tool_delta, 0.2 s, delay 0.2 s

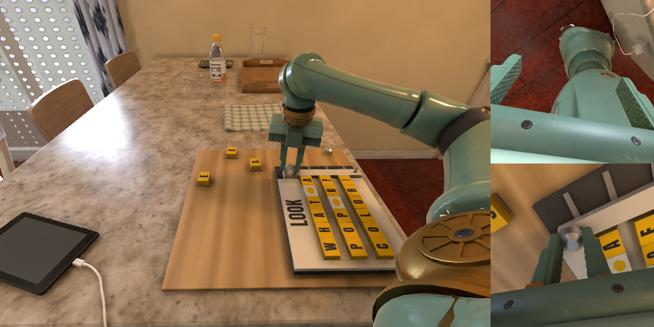R 109 344 466, 0 100 0, 97 0 -23, 24. L -295 90 -60, 0 100 0, 71 0 71, 110. Base. Head -45 36. Camera 405, 0 59 81, 100 0 0

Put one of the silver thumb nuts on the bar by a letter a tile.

R498498501500499598496 L500500500
